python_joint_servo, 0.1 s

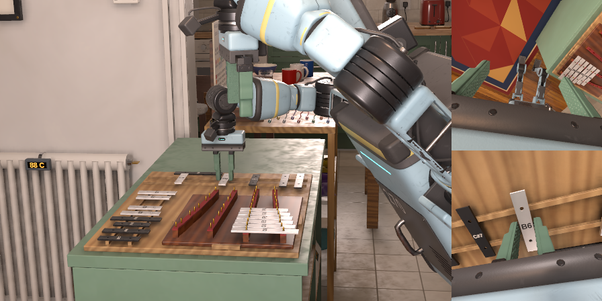R joints 117 93 -80 104 91 -94 -61, 395 -558 33, -1 0 -100, 95 -32 -1, 23. L joints 165 25 -90 76 -55 115 -121, 471 146 366, 0 0 -100, 0 -100 0, 110. Torso joints 325. Base. Camera 679 1368 600, -14 -96 -25, -99 16 -3
right.servo_j([2.034, 1.623, -1.400, 1.810, 1.591, -1.642, -1.060])
right.gripper.move(0.023)
left.servo_j([2.874, 0.439, -1.569, 1.330, -0.956, 2.006, -2.111])
left.gripper.move(0.110)
torso.move(0.325)
base.move(0.000, 0.000, 0.000)

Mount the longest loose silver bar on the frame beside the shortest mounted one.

right.gripper.move(0.000)
